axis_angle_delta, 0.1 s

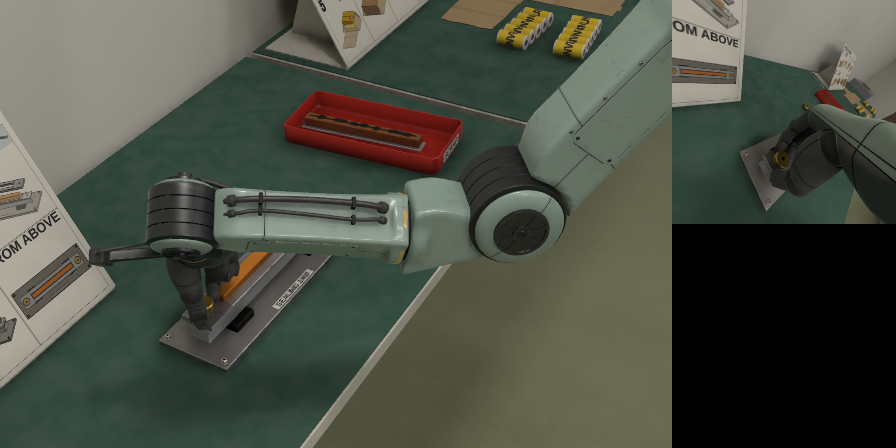R 538 404 921, 0 0 -100, 74 -67 0, 28, tips 19 32 149, 31 81 150, 8 78 148, -13 51 68. Camera -263 871 1737, 60 -52 -61, -68 -74 -4

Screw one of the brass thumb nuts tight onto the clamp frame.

position: 0.1 0.0 0.0; rotation: 0.13 0.08 0.99 0.2; gripper: 3.7; thumb: 0.0 -0.3 0.0; index: 0.0 0.2 0.0; middle: 0.0 1.0 0.2; ring: 0.0 -0.2 0.6
